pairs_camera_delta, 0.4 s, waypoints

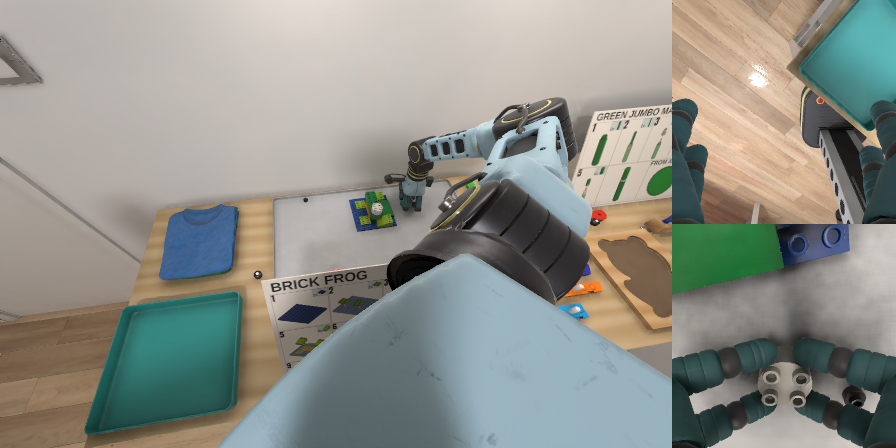R 237 -67 869, 0 58 82, 4 -82 57, 8, tips 19 -11 109, 19 13 109, -19 13 109, -19 -12 109. L -528 221 218, 0 57 82, 67 -61 43, 112, tips 19 66 131, 19 -66 131, -19 -66 131, -19 66 131. Base. Head -48 55. Camera 676, 0 -57 -82

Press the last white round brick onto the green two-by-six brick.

R: position x=-8 y=-34 z=-50 rotation rx=+0.0 ry=-1.3 rz=-2.0 grip=-8 thumb thumb_x=+0 thumb_y=+5 thumb_z=-4 index index_x=+0 index_y=-8 index_z=-6 middle middle_x=+0 middle_y=-9 middle_z=-6 ring ring_x=+0 ring_y=+8 ring_z=-6 | L: position x=+0 y=+0 z=+0 | base forward=+0 left=+0 turn_left=+0.0
